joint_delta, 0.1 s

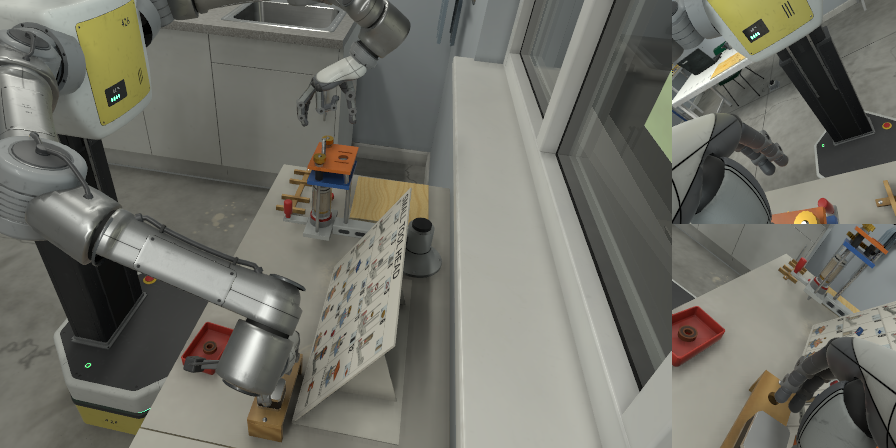R joints 67 68 -85 59 142 -73 -103, 618 -500 114, 0 1 -100, -2 100 1, 58, tips 13 14 134, 25 88 136, 7 88 135, -11 43 72. L joints 94 38 -74 79 136 -97 -94, 594 47 336, -1 1 -100, 93 38 0, 94, tips 10 4 134, 26 -106 136, 7 -106 135, -11 -44 71. Torso joints 727. Base. Camera 779 -954 816, -12 78 -61, 98 19 5

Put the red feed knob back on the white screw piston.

R484479505473498498481501t500500500i500500499m500500500r500499499 L498553484539515546541481t502490500i500511500m500511500r500500500 T501 B500500500
